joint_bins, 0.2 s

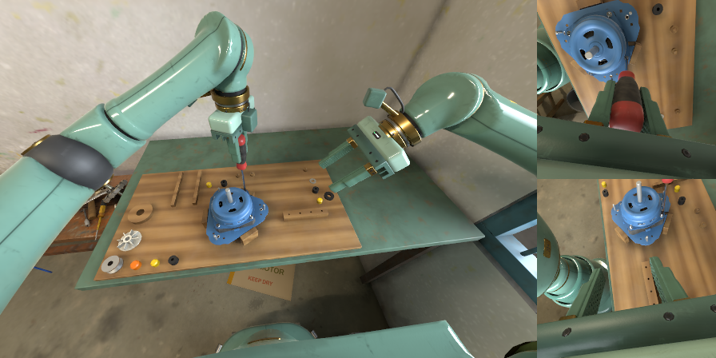R joints 73 67 -55 124 -87 81 -62, 401 -167 247, -1 71 -71, 100 1 -1, 58. L joints 90 9 -63 84 140 -152 -162, 504 24 237, 0 0 -100, 90 -43 0, 29. Torso joints 293. Base. Camera 162 -9 525, 65 -7 -75, -11 -99 0

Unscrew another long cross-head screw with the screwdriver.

128 128 128 128 128 128 128 135 127 128 128 129 127 128 129 0 128 128 128 128
